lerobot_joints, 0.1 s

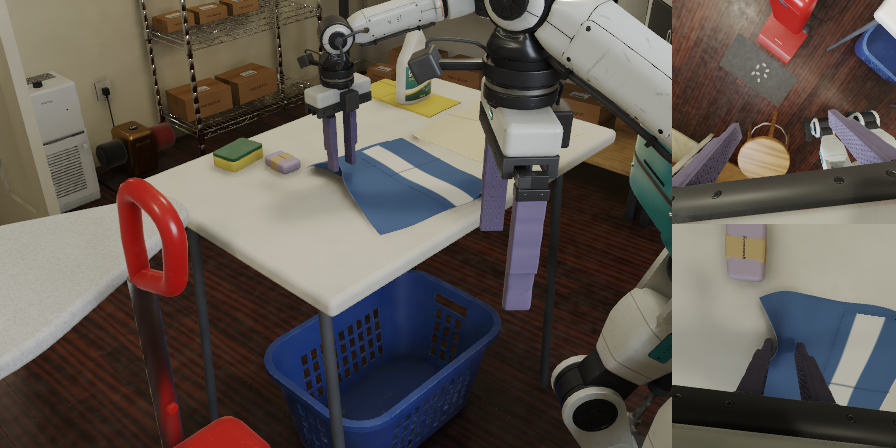R joints 89 37 -107 48 -79 78 -119, 596 -382 38, -2 -2 -100, -77 -63 3, 33. L joints 100 62 -72 102 -79 115 -137, 419 336 282, 0 0 -100, 0 -100 0, 128. Torso joints 329. Camera 561 944 687, 3 -86 -51, -100 -2 -3
{"right_j1.pos": 89.1, "right_j2.pos": 36.5, "right_j3.pos": -107.3, "right_j4.pos": 47.9, "right_j5.pos": -79.1, "right_j6.pos": 77.7, "right_j7.pos": -119.0, "right_grip.pos": 26, "left_j1.pos": 100.4, "left_j2.pos": 61.9, "left_j3.pos": -72.0, "left_j4.pos": 101.7, "left_j5.pos": -78.8, "left_j6.pos": 115.3, "left_j7.pos": -136.8, "left_grip.pos": 100, "t1.pos": 328.8}

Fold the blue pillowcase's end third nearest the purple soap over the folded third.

{"right_j1.pos": 88.1, "right_j2.pos": 26.8, "right_j3.pos": -110.2, "right_j4.pos": 35.3, "right_j5.pos": -80.7, "right_j6.pos": 85.4, "right_j7.pos": -121.8, "right_grip.pos": 26, "left_j1.pos": 100.4, "left_j2.pos": 61.9, "left_j3.pos": -72.0, "left_j4.pos": 101.7, "left_j5.pos": -78.8, "left_j6.pos": 115.3, "left_j7.pos": -136.8, "left_grip.pos": 100, "t1.pos": 328.8}
